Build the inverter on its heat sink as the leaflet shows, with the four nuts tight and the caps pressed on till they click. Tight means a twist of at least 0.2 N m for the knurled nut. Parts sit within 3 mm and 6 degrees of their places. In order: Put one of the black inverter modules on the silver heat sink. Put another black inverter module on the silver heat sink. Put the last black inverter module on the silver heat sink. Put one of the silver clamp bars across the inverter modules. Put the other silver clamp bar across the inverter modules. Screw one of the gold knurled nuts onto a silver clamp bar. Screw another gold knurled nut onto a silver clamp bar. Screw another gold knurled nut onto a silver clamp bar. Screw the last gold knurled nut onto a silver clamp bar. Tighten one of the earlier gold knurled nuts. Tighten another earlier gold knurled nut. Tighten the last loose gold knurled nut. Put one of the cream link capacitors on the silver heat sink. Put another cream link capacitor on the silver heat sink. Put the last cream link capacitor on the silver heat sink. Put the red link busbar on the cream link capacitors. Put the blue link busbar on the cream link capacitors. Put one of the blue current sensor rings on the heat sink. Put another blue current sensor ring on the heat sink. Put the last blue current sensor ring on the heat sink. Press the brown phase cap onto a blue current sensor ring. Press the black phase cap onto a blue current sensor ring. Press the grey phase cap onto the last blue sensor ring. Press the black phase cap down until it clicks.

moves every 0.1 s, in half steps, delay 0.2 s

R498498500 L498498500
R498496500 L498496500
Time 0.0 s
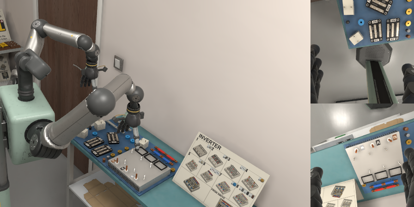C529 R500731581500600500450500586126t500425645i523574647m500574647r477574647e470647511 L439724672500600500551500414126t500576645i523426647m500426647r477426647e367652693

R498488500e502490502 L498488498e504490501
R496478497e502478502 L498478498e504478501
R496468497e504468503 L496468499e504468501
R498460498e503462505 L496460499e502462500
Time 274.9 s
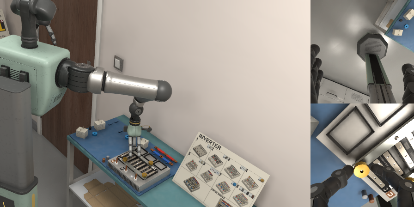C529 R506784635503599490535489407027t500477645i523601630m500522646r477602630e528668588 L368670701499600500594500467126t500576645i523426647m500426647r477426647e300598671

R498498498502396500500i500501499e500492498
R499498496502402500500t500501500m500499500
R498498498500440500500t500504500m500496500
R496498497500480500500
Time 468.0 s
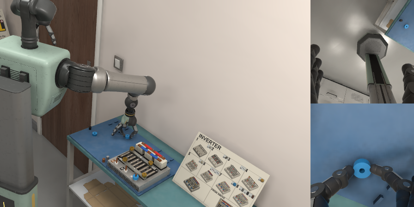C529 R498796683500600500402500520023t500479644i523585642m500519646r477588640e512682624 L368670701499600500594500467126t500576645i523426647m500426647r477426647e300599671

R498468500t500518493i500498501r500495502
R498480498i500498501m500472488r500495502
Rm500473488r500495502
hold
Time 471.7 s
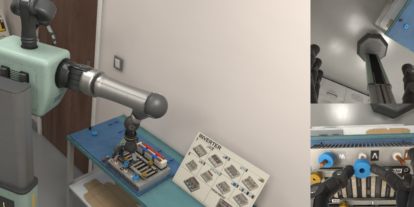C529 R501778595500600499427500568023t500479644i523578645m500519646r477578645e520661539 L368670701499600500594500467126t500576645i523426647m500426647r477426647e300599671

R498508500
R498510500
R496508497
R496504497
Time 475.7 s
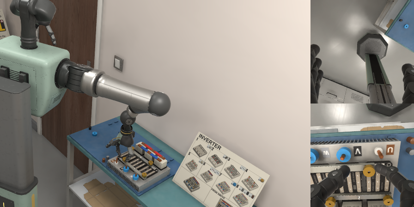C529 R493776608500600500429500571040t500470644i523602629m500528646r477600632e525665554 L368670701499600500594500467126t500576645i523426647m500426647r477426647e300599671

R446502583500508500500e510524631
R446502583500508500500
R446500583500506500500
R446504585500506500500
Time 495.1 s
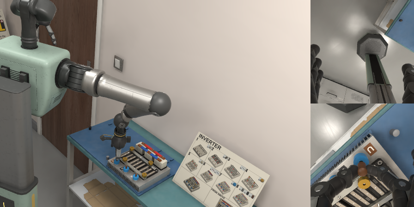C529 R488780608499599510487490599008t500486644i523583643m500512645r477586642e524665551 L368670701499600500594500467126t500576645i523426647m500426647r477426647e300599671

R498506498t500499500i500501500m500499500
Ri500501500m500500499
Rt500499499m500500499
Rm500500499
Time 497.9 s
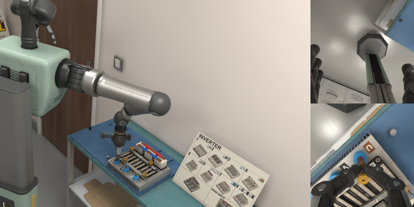C529 R488777608499599510487490599000t500490645i523602629m500506647r477601630e524664549 L368670701499600500594500467126t500576645i523426647m500426647r477426647e300599671

R498502500t500512494i500496504m500481490r500499501
R498506500t500518490i500494505m500471482r500496503
R498512500t500525485i500492506m500463473r500493506
R498516500i500493505r500493505
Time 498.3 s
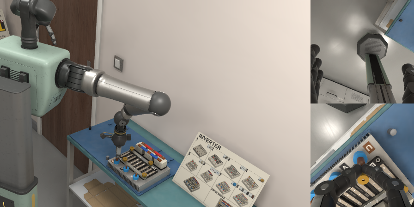C529 R488778608499599510487490599000t500492645i523601631m500504647r477601631e524664549 L368670701499600500594500467126t500576645i523426647m500426647r477426647e300599671

R500518498t500522487i500493505m500466477r500494505
R500522498t500518490i500493504m500471482r500494504
Rt500514493i500493504m500476487r500495503
R500518498t500510496i500495503m500482492r500498501
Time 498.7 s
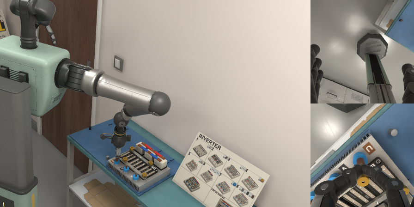C529 R488779609499599510486490599000t500493644i523592638m500504646r477593637e524664550 L368670701500600500594500467126t500576645i523426647m500426647r477426647e300599671

R500508498t500506498i500500501m500488496r500499500
R500500498t500505498i500503499m500491496r500501499
R500496498t500498499i500508495m500501499r500506496
R498494498t500490500i500512491m500512500r500511492
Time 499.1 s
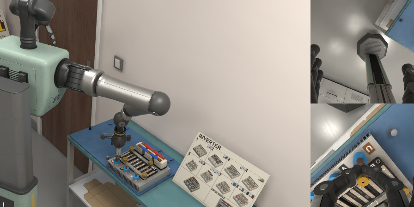C529 R488778609499599510487490599000t500491645i523588640m500503646r477589639e524664550 L368670701500600500594500467126t500576645i523426647m500426647r477426647e300599671

R496492497t500488500i500512490m500516500r500511491
R496492497i500508493r500508493
R498494500
R498496500i500502498
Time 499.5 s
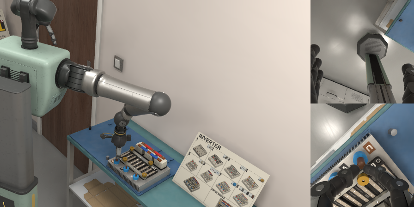C529 R488778608499599510487490599015t500483645i523599632m500515646r477599632e524664549 L368670701499600500594500467126t500576645i523426647m500426647r477426647e300599671

hold
hold
hold
hold
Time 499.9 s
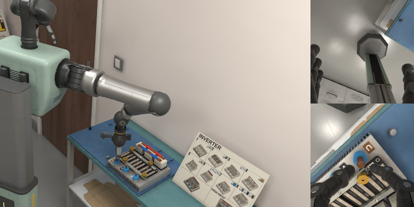C529 R488777609499599510487490599024t500479645i523602629m500520646r477602629e524664549 L368670701499600500594500467126t500576645i523426647m500426647r477426647e300599671

hold
R495492503
R492486511t500498500m500502500
R482484529
R472486547t500498500
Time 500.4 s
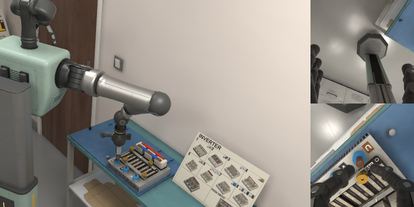C529 R487776610499599510487490599024t500478645i523602629m500521646r477602629e524664550 L368670701499600500594500467126t500576645i523426647m500426647r477426647e300599671

R462494566e523526597
R455502579500502500500
R454504587
R450506584
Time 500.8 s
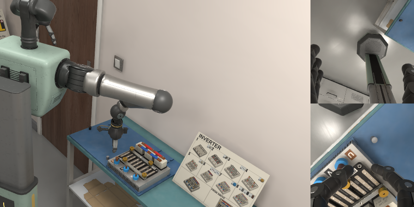C529 R480774624499599510487490599028t500477645i523602629m500522646r477602629e528669569 L368670701499600500594501467126t500576645i523426647m500426647r477426647e300599671

R451506582
R448506583e479518622
R450506584502502500500e468514616
R452508584
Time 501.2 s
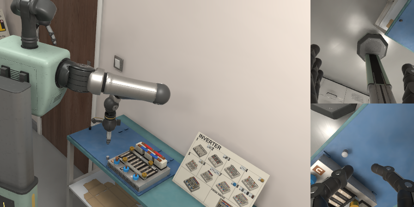C529 R469776643498599510488490599028t500477645i523602629m500522646r477602629e525675597 L368670701499600500594500467126t500576645i523426647m500426647r477426647e300599671

R452512586
R453514582500502500500
R452516584
R453516582
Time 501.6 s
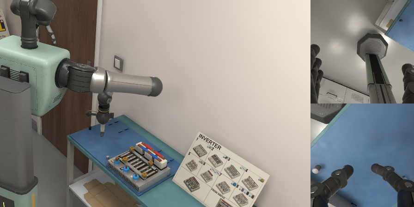C529 R459779662499599510489490599028t500477645i523602629m500522646r477602629e517679618 L368670701499600500594500467126t500576645i523426647m500426647r477426647e300599671

R453516582e442512576
R453516582
R455518583502502498500
R458518575
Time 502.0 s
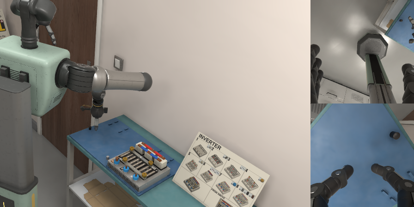C529 R448783680499600510489490599028t500477645i523602629m500522646r477602629e504682634 L368670701499600500594500467126t500576645i523426647m500426647r477426647e300599671

R465520562
R472522545
R485520525
R494516509
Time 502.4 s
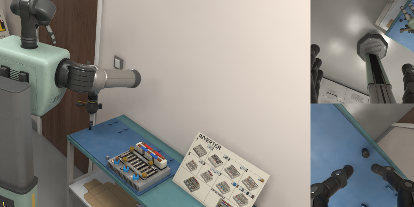C529 R440788695499600510490490599028t500477645i523602629m500522646r477602629e492686644 L368670701500600500594500467126t500576645i523426647m500426647r477426647e300599671

hold
hold
hold
hold
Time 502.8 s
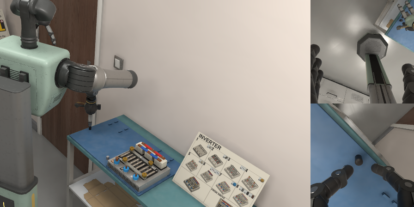C529 R439790696499599510490490599028t500477645i523602629m500522646r477602629e490687645 L368670701500600500594500467126t500576645i523426647m500426647r477426647e300599671

R501508496
R501520494
R501528494e491510502
R501530496
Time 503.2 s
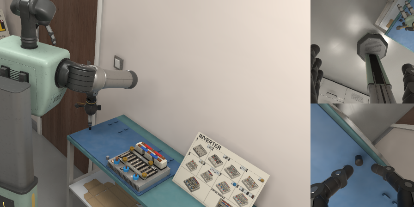C529 R439792696499599510490490599028t500477645i523602629m500522646r477602629e490688645 L368670701500600500594500467126t500576645i523426647m500426647r477426647e300599671

R498524498
R499516496
R501506496
hold
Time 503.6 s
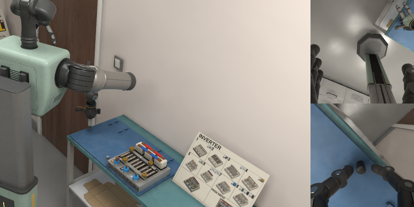C529 R439798696499599510490490599028t500477645i523602629m500522646r477602629e488691645 L368670701500600500594500467126t500576645i523426647m500426647r477426647e300599671

hold
R500498498t500501500m500499500
Rt500505500m500495500
Rt500508500m500492500
Rt500501500m500499500
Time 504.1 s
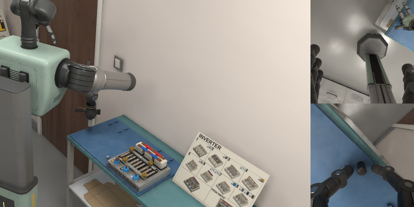C529 R439798696499599511490489599025t500478645i523602629m500521646r477602629e488691645 L368670701500600500594500467126t500576645i523426647m500426647r477426647e300599671

Rt500507498i500498502m500489497r500499501
Rt500501500i500501500m500499500r500501500
Rt500504501m500497501
Rt500504499i500500501m500494498r500499501
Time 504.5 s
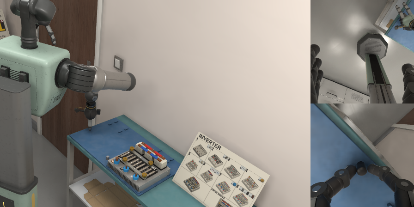C529 R439798696499599511490489599013t500483644i523602630m500514646r477602629e488691645 L368670701500600500594500467126t500576645i523426647m500426647r477426647e300599671

Rt500514494i500495504m500479490r500495504
Rt500522488i500494506m500467480r500494505
Ri500492506r500494505
Rt500523488i500494505m500467480r500494505
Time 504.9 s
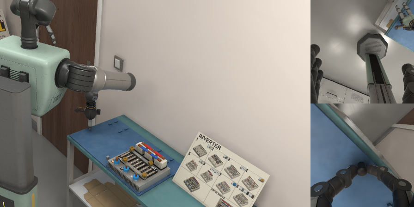C529 R439798696499599511490489599009t500485644i523598634m500512645r477599632e488691645 L368670701500600500594500467126t500576645i523426647m500426647r477426647e300599671

Rt500522489i500493505r500494505
R500494498i500493504m500466480r500493505
R500488498i500495503r500493504
R500476498i500495503r500496503
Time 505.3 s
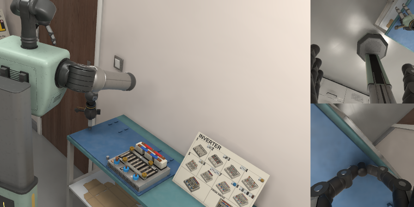C529 R439798696499599511490489599008t500486643i523589640m500512645r477592638e488691645 L368670701500600500594500467126t500576645i523426647m500426647r477426647e300599671

R500464498i500494503r500495503
R500462498
R500468498i500496502r500498501
R500482498i500496502r500498501
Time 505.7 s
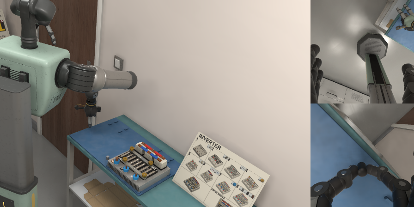C529 R439791696499599511490489599008t500486643i523582643m500512645r477585642e490688645 L368670701500600500594500467126t500576645i523426647m500426647r477426647e300599671

R500492498
hold
Ri500498501r500498501
R501498496
R507496487
R515492475
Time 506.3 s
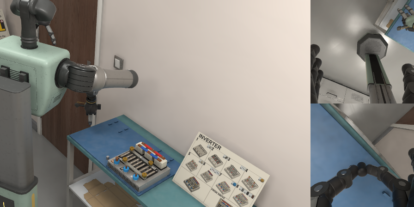C529 R439789696499599511490489599008t500486643i523578645m500512645r477583643e491687645 L368670701500600500594500467126t500576645i523426647m500426647r477426647e300599671

R526486454r500498501
R537484436e551484461
R546482424500498502500
R550480416
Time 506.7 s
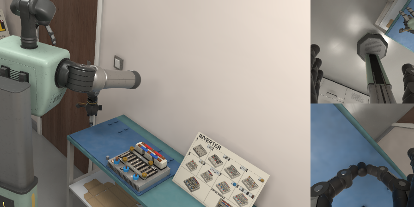C529 R443787689499599511490489599008t500486643i523578645m500512645r477582644e499685639 L368670701500600500594500467126t500576645i523426647m500426647r477426647e300599671

R550478412
R548478416
R548480416498498500500
R550480414e550474422
